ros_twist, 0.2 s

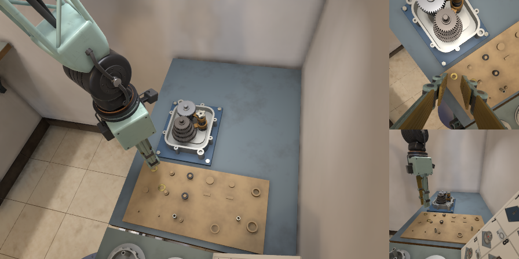R 483 -249 95, 1 -1 -100, -68 -73 0, 36. Camera 213 -510 733, 50 20 -84, 23 -97 -10

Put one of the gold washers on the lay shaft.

twist: {linear: {x: -0.011, y: 0.008, z: -0.098}, angular: {x: 0.00, y: 0.01, z: -0.02}}
gripper: {position: 0.036}
